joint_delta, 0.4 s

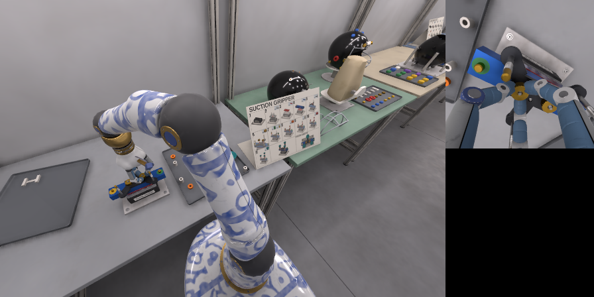R joints -15 23 14 96 -6 62 -60, 479 200 119, 0 0 -100, -1 100 0, 13, tips 0 -14 146, 13 7 146, -13 8 146. Torso joints 513. Base. Head -30 47. Camera 10 111 657, 59 -34 -73, -50 -87 0

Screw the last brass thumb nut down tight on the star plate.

R469496461501517499707487t500510495i488493493m513491492
